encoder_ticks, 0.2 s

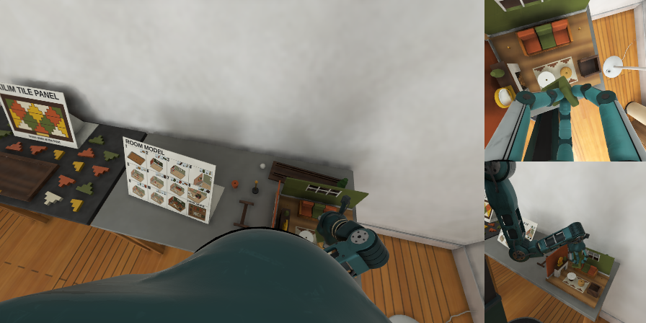R joints 52 2 119 43 -106 95, 346 -223 212, 17 -19 -97, -71 -70 1, 11, tips 0 -11 149, 17 10 153, -9 5 149. Torso joints 840. Base. Camera 99 17 922, 54 13 -83, 24 -97 0
2642,2067,3398,2532,842,3133,11,0,-11,149,17,10,153,-9,5,149,840,0,0,2048

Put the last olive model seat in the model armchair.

2688,2138,3261,2514,898,3115,0,0,-5,146,1,0,144,-1,1,144,840,0,0,2048
